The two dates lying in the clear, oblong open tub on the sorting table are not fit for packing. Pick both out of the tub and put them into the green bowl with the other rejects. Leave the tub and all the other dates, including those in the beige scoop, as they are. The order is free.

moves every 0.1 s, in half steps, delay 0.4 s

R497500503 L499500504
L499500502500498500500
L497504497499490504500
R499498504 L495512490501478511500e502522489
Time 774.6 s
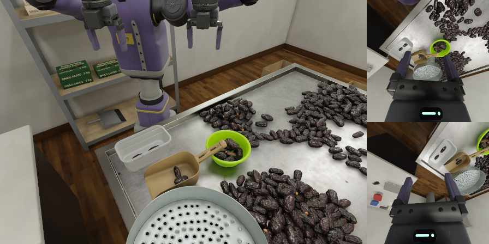C542 R452549385500600500598500479068e406518412 L514556400500600500598500479068e551527439

L491520479504462517500e501534480
L486530470507448519500e501544472
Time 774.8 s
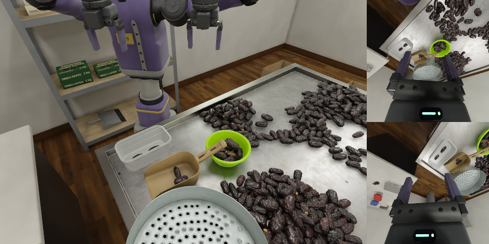C542 R452549385500600500598500479068e406518412 L514556400500600501598500480068e550527439

L479540460512436523500e496554465
L468550451516426524500e493562457
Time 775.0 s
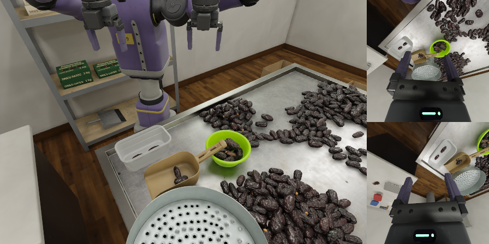C542 R452549385500600500598500479068e406518412 L514557398496600501599504487068e551529438

L458560448523420522500e482568447
L444568446531416519500e470566440
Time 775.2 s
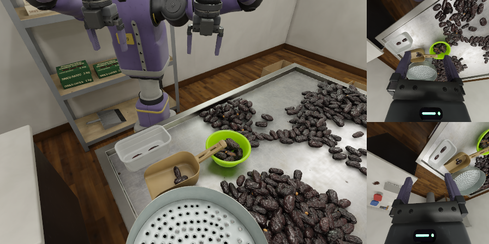C542 R452549385500600500598500479068e406518412 L513561395488599502599512507068e551533435

L429572444538416511500e457562431
L414576447540416503500e445554426
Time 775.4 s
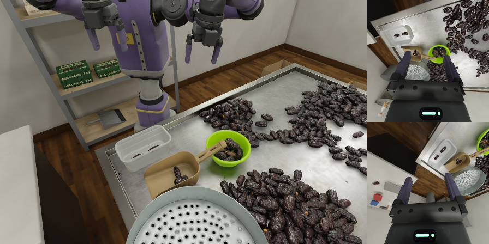C542 R452548385500600500598500479068e406518412 L511565391480598503594518527068e551536433

L404576452539420491500e435544425
L402570460534424482500e425532428
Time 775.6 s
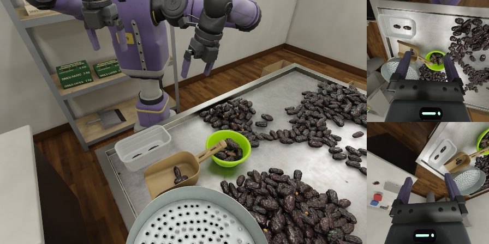C542 R452549385500600500598500479068e406518412 L504574383469595507574520564068e547547424

L401564468527428475500e420518434
L409558474519432469500e418506439
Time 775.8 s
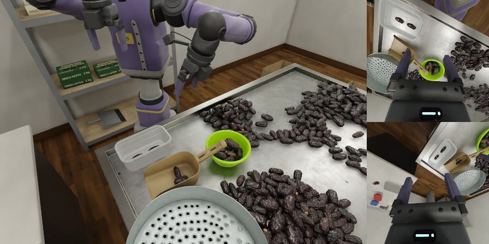C542 R452549385500600500598500479068e406518412 L495583376464593512550508586068e541553416

L419550478509438465500e418498448
L430540480499444467500e420492458
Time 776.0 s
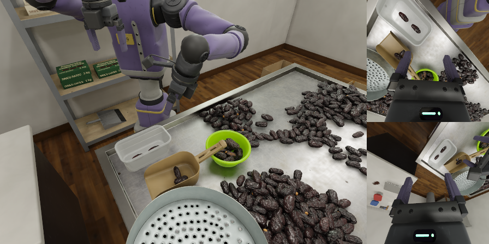C542 R452548385500600500598500479068e406518412 L484591371467593516524492597068e533556408

L445528479492450469500e428486467
L456518481488458474500e436484474
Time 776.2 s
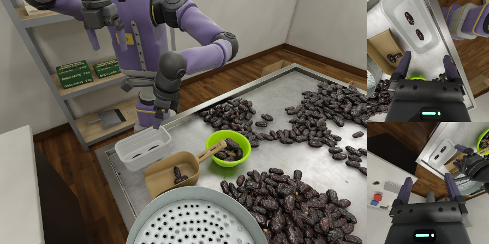C542 R452549385500600500598500479068e406518412 L474598368474595516497482598068e525557402

L468512483486468480500e448486481
L478506486486476485500e459488489
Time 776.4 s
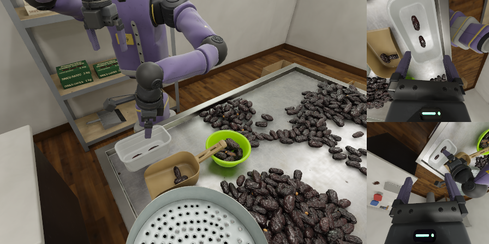C542 R452548385500600500598500479068e406517412 L467603365483598513474483595068e516557397

L485502493489486491500e472492492
L493498499495494496500
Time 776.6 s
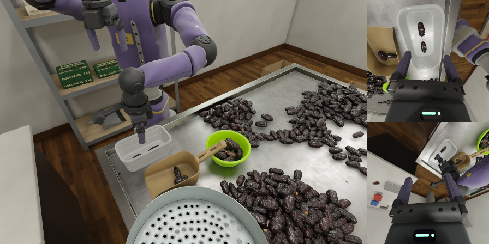C542 R452549385500600500598500479068e406517412 L463605363490599509460488591068e513556395

L499498502498498499500
hold
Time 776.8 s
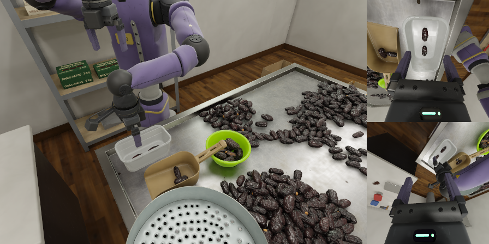C542 R452548385500600500598500479068e406517412 L459606361498600502448497585068e506553393

L499498504
hold
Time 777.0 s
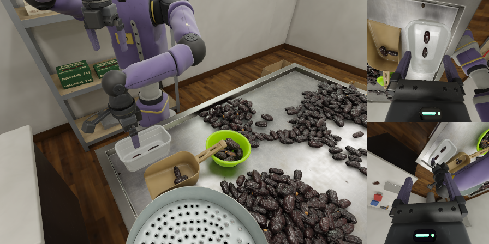C542 R452549385500600500598500479068e406517412 L459606360500600500446499584068e505553393

hold
L499498504
L498496506
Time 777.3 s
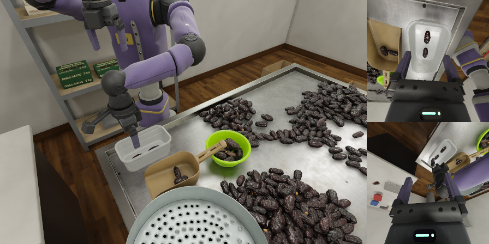C542 R452548385500600500598500479068e406517412 L459606360500600500446500584068e504553392

hold
L498498506
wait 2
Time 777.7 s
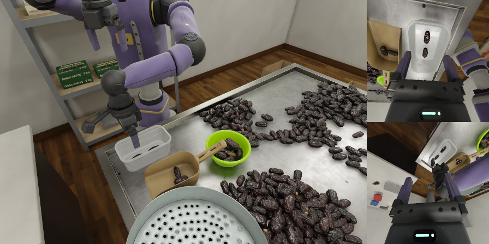C542 R452549385500600500598500479068e406517412 L458606360500600500446500584068e505553392

L500504503500500500460
L500514503500500500460
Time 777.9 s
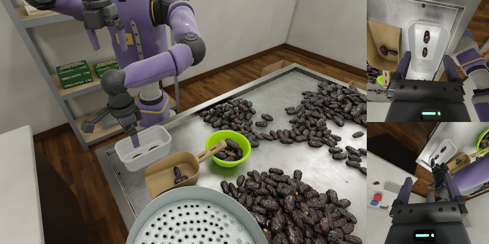C542 R452549385500600500598500479068e406517412 L458606360500600500446500584068e505553392

L499526502500500500460
L500536500498500499473
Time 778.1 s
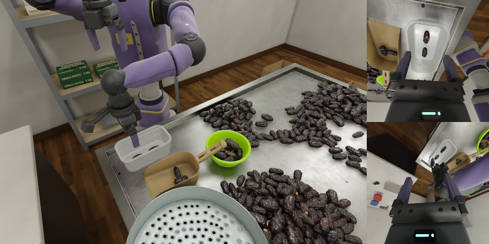C542 R452549385500600500598500479068e406517412 L458606361500600500446500584068e505553392

L502550501498498499500
L500562503
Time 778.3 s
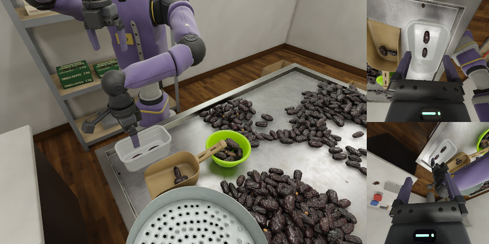C542 R452548385500600500598500479068e406517412 L458608360500600500446499584052e504554393

L499562504
L499554504
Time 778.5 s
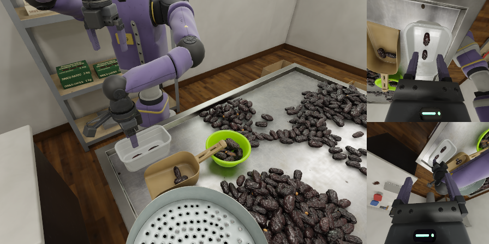C542 R452548385500600500598500479068e406517412 L458612360500600500446500584026e503555393

L500536503
L500520503
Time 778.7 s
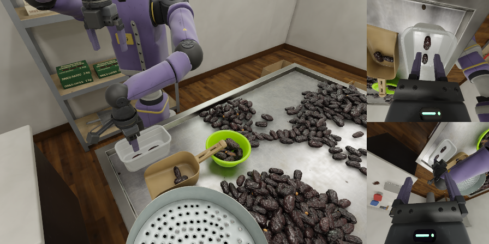C542 R452548385500600500598500479068e406517412 L459619360500600500445500584025e502559394

hold
L497500503
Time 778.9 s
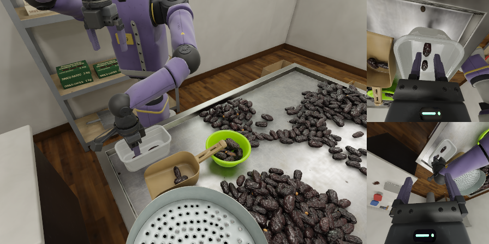C542 R452548385500600500598500479068e406517412 L459625360500600500445500584025e500562394

hold
L500498503
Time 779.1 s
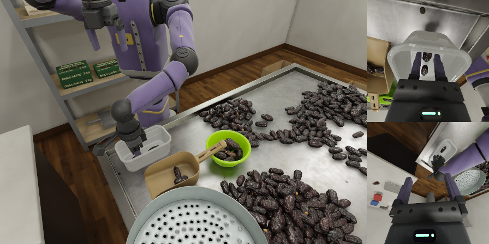C542 R452548385500600500598500479068e406517412 L459628360500600500445500584025e499563395

L500498503500500500497
L500502506500500500508
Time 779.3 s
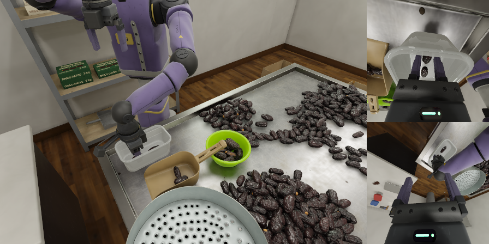C542 R452548385500600500598500479068e406517412 L459628360500600500445500584025e499563395

L500504506500500500497
hold
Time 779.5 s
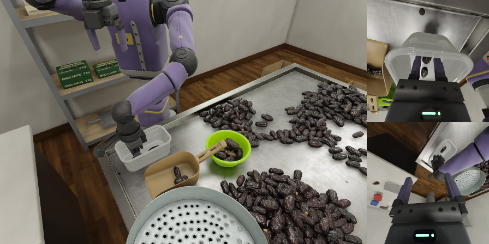C542 R452549385500600500598500479068e406517412 L459628360500600500445500584025e499563395

L499500504
L499498504500500500497
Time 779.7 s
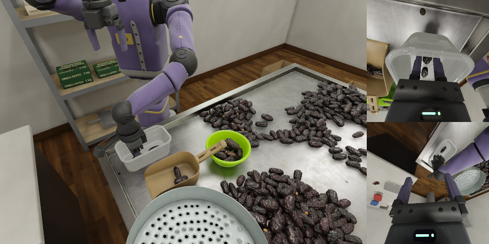C542 R452549385500600500598500479068e406517412 L459629360500600500445500584022e499563395

hold
L500498503500500500497
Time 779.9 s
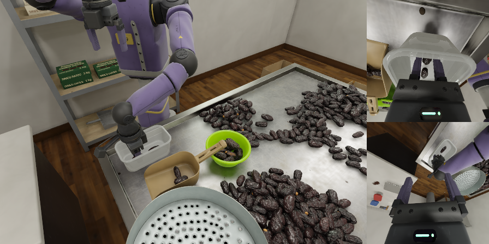C542 R452549385500600500598500479068e406517412 L459629360500600500445500584021e499564395

hold
L499498504
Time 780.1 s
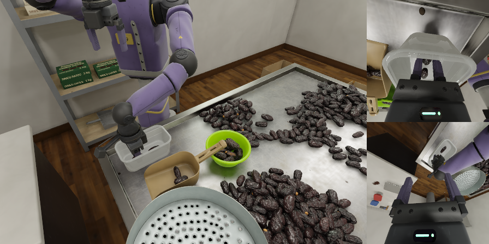C542 R452549385500600500598500479068e406517412 L459629360500600500445500584018e499564395

hold
hold
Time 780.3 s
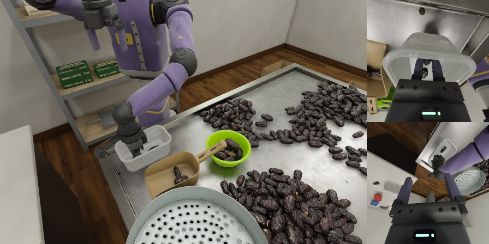C542 R452549385500600500598500479068e406517412 L459629360500600500445500584017e499564395

L499484504
L500468506
L502442504
L506420505
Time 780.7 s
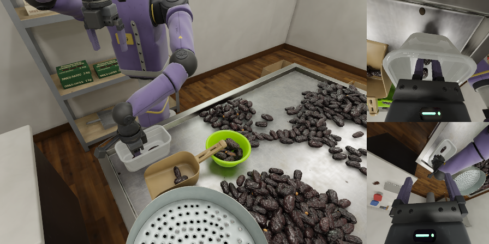C542 R452549385500600500598500479068e406517412 L459629360500600501445499584016e499564395

L525410508500498500500
L549416508500496500500
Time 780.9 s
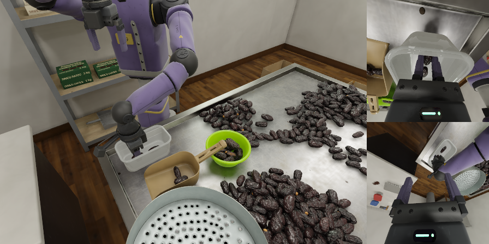C542 R452549385500600500598500479068e406517412 L459626360500600500445500584016e500562395

L573438510500492500500
L592462513501488498500
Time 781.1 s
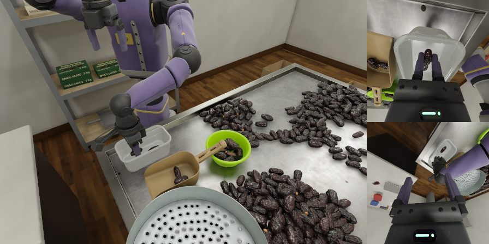C542 R452549385500600500598500479068e406517412 L459618360500600500445500584016e503558394

L605480514501486498500
L610494513501486498500
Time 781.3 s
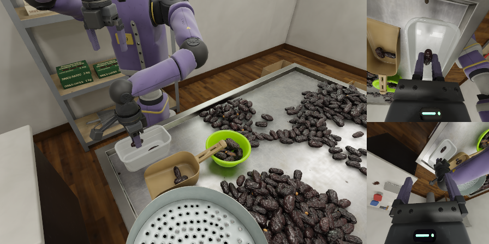C542 R452549385500600500598500479068e406517412 L463610361499600500444500583016e506556394

L613498513501486498500
L614496511501484498500
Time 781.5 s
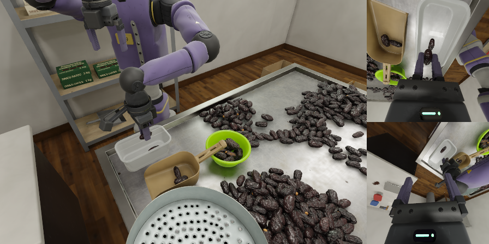C542 R452549385500600500598500479068e406517412 L474604362500600499440500580016e519551397

L613498510500484500500
L611502509500486500500
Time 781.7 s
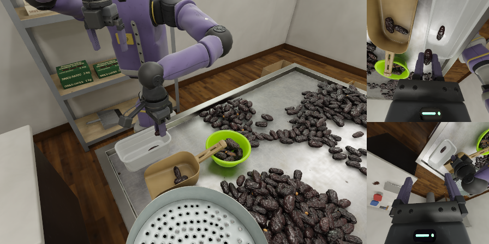C542 R452549385500600500598500479068e406518412 L486603363500600500436500577016e527550402

L603512509501490498500
L589524510501492498500
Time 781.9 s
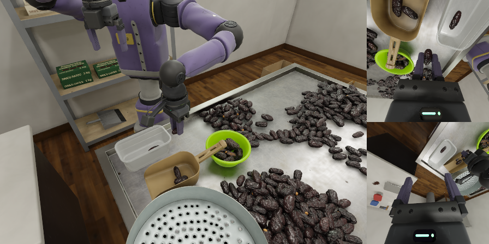C542 R452548385500600500598500479068e406518412 L499603364500600500432500573016e535549408

L560538510
L535544509
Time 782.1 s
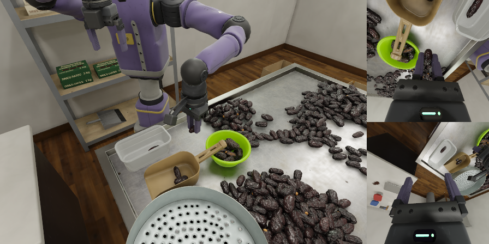C542 R452548385500600500598500479068e406518412 L511603365499600500428499569016e540548413

L515536507
L503522505
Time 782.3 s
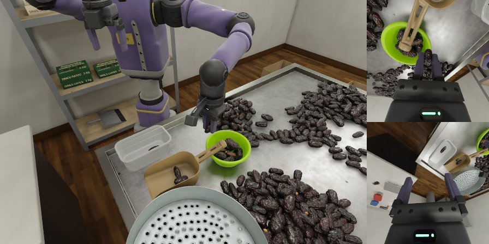C542 R452548385500600500598500479068e406518412 L521606366499600500426499567016e543548417

L499510504
hold
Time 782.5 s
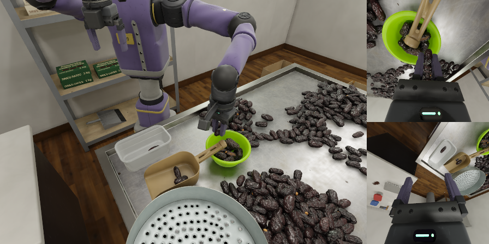C542 R452548385500600500598500479068e406518412 L526611366499600500425499567016e543549418

hold
hold
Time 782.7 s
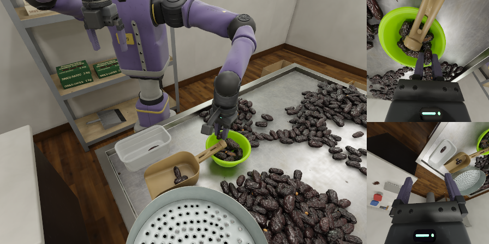C542 R452549385500600500598500479068e406518412 L526614366499600500425499567016e543549418

L497500503498500499500
L496504502
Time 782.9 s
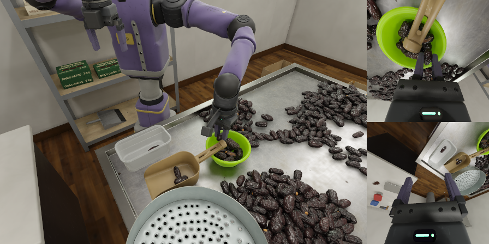C542 R452548385500600500598500479068e406518412 L526615367499600500426499567016e543550418

L496508502
L494510500
L494508500
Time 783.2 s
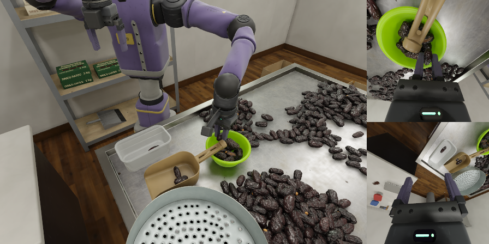C542 R452548385500600500598500479068e406518412 L526615366500600500425500567016e543550418

L496508502
L496508502
